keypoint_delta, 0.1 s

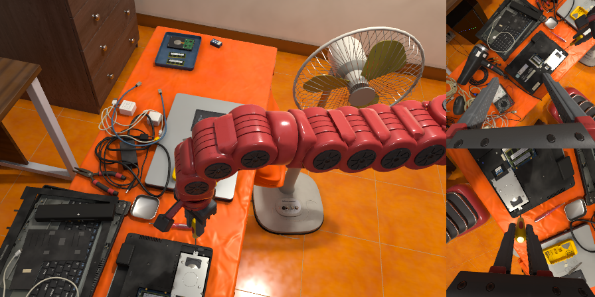R -10 716 321, 1 100 1, -71 0 70, 18. L -107 503 55, -26 90 35, 79 -1 61, 80. Camera 902, 6 80 60, 100 -7 0

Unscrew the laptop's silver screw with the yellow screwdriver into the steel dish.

R501506500488500512511500488 L500500500500500500500500500
